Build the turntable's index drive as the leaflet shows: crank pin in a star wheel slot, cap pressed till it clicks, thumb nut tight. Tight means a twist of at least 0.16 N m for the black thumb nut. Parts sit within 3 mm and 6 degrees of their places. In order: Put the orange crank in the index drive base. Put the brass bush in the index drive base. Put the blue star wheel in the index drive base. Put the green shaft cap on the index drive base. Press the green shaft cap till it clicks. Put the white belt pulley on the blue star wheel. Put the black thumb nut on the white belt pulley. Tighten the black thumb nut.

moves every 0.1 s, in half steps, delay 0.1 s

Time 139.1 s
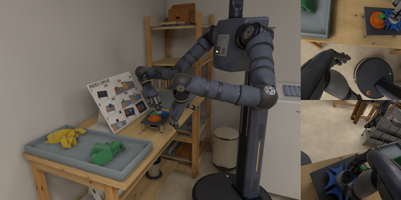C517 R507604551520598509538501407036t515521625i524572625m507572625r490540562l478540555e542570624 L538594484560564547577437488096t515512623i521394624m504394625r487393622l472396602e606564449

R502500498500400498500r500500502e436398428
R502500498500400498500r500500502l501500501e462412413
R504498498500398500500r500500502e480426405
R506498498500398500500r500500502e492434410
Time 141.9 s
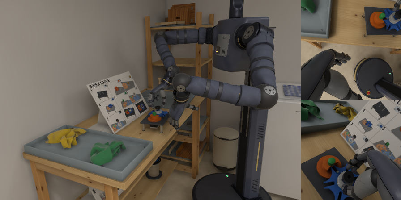C517 R508604552501598478400500493035t515521624i524572625m507572625r490540566l479539559e519513630 L538594484560564547577437488096t515512623i521394624m504394625r487393622l472396602e606564449

hold
Ri500495500m500494500
Rt500499500i500495500m500494500
Ri500495500m500494500
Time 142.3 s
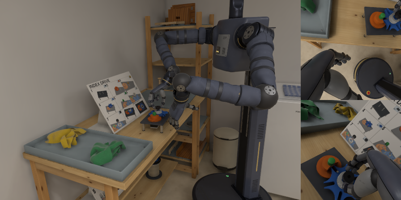C517 R508604552501598478400500493026t515525624i524566625m507566626r490540566l479539559e519513630 L538594484560564547577437488096t515512623i521394624m504394625r487393622l472396602e606564449

Ri500497500m500500499
Rt501506499i499498499m500497498
Rt501513497i499496498m499495497r500500498l500500498
Rt501512498i499495498r500500497l501500497
Rm500494498
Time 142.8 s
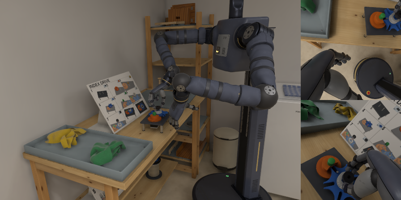C517 R508604552501598478400500493024t515525624i524564625m506564625r490540565l479539559e519513630 L538594484560564547577437488096t515512623i521394624m504394625r487393622l472396602e606564449

R500500500500516500500t501509498r500500497l501501497
R502500500500542500500r500500497
R502500500500568500500l500500498
R504500498500590500500t501511498i499494499m499494498r500500497l500500498
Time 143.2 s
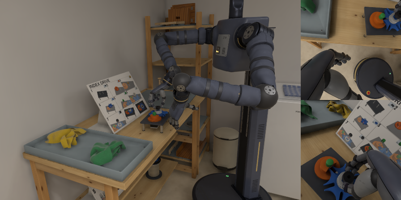C517 R508604552498598478400500508023t515526624i524564625m507564625r491540561l479540555e519516627 L538594484560564547577437488096t515512623i521394624m504394625r487393622l472396602e606564449

R504500496500602500500t501513497l500500498
R504500496500604500500t502515496i499493498m499493497r499501497l500501498
R504500496500604500500m500492497
R502500496500606500500l500501499e518528428
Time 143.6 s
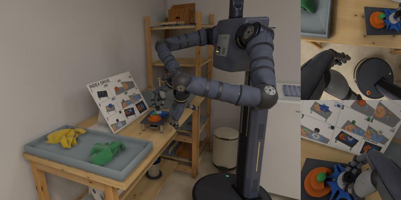C517 R508604552484597484431500572022t514526624i524564625m506564625r490540558l479540553e520527612 L538594484560564547577437488096t515512623i521394624m504394625r487393622l472396602e606564449

R502500494500606500500i498493498r500501499l500501499e518512428
R500498492500606502500e523536445
R498500494500606500500e527552459
R498500496500606500500t503513497r500502499l500501499
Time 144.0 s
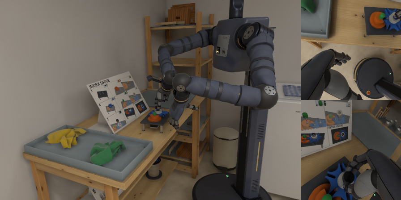C517 R508604551477597501504500600022t514527624i524564625m506564625r490541557l478541551e524534599 L538594484560564547577437488096t515512623i521394624m504394625r487393622l472396602e605564449

R496500496500604500500e517510466
R496500496498604500500
R494500496498604502500e504502492
R494500498500604502500
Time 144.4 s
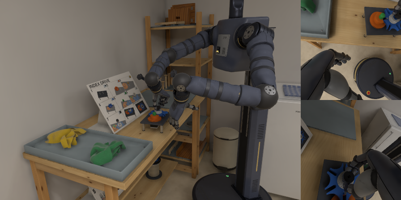C517 R508604551485597517574500567022t515527624i524564625m506564625r490543556l478542551e529539592 L538594484560564547577437488096t515512623i521394624m504394625r487393622l472396602e606564449

R494500498500604502500
R492500500498606500500
R492500502498606502500
R494500502498604502500
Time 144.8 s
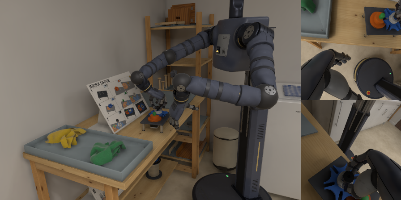C517 R508604551502597523600500493022t516527624i524564625m506564625r490543556l478542551e527541598 L538594484560564547577437488096t515512623i521394624m504394625r487393622l472396602e606564449

R494500504498604502500
R494500504498606502500
R494500506500606500500t500514496
R496500506500606500500
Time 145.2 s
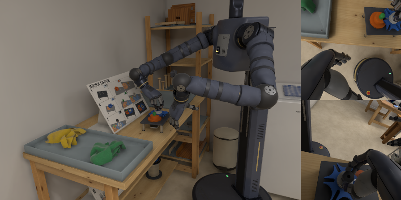C517 R508604551517597515565501424022t516526624i524564625m506564625r490543556l478542551e526547622 L538594484560564548577437488096t515512623i521394624m504394625r487393622l472396602e606564449

R498500506498602502500
R498500506498596504500
R504498500498580502500e544540563
R506496492496550502500e566594510
